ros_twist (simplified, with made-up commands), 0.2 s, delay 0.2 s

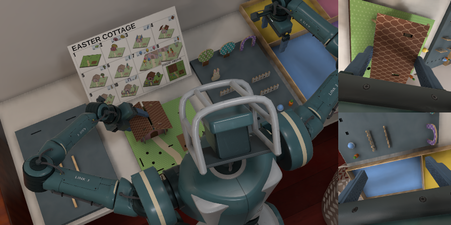R 450 -420 246, 0 0 -100, 100 0 0, 110. L 417 136 110, 0 -57 -82, 0 -82 57, 78. Base. Camera -360 291 1614, 45 -16 -88, -41 -91 -4

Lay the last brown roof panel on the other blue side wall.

right_twist: {linear: {x: 0.000, y: 0.000, z: 0.000}, angular: {x: 0.00, y: 0.00, z: 0.00}}
right_gripper: {position: 0.110}
left_twist: {linear: {x: -0.002, y: -0.009, z: -0.010}, angular: {x: 0.00, y: 0.00, z: 0.00}}
left_gripper: {position: 0.068}
cmd_vel: {linear: {x: 0.000, y: 0.000}, angular: {z: 0.00}}
